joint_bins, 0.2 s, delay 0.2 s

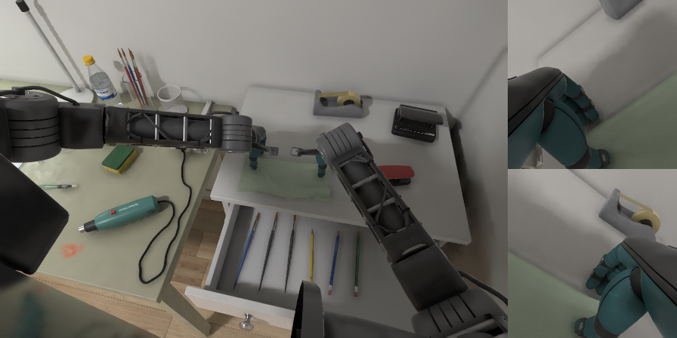R joints 19 25 -36 85 11 -56 37, 574 -193 875, -1 1 -100, 100 0 -1, 40, tips 15 19 125, 21 73 126, 4 74 126, -12 75 121. L joints 56 11 -94 70 22 -59 82, 568 -17 875, -2 0 -100, -100 1 2, 39, tips 14 -19 124, 21 -73 125, 4 -73 125, -13 -75 122. Torso joints 599. Base. Camera 70 -158 1523, 57 17 -80, 22 -97 -5

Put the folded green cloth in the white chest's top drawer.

128 128 128 128 128 128 128 62 128 130 128 128 124 128 128 125 128 128 125 128 128 128 128 128 128 128 128 69 127 126 128 128 129 128 128 130 128 128 131 128 128 128 128 128
